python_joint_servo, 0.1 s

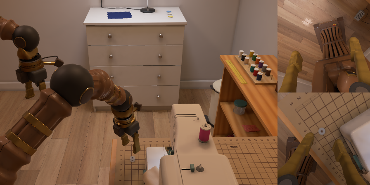R joints 129 4 19 84 -32 -39 34, 572 -161 85, 19 -1 -98, -4 -100 0, 42. L joints 158 8 49 104 -25 -68 55, 357 35 281, 0 0 -100, 0 -100 0, 100. Torso joints 275. Camera 8 -739 777, 62 60 -51, 69 -72 0
right.servo_j([2.253, 0.068, 0.336, 1.470, -0.557, -0.681, 0.588])
right.gripper.move(0.042)
left.servo_j([2.753, 0.139, 0.852, 1.821, -0.429, -1.178, 0.963])
left.gripper.move(0.100)
torso.move(0.275)

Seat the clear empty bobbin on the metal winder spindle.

right.servo_j([2.151, 0.052, 0.328, 1.402, -0.558, -0.653, 0.571])
left.servo_j([2.753, 0.139, 0.852, 1.820, -0.428, -1.179, 0.963])
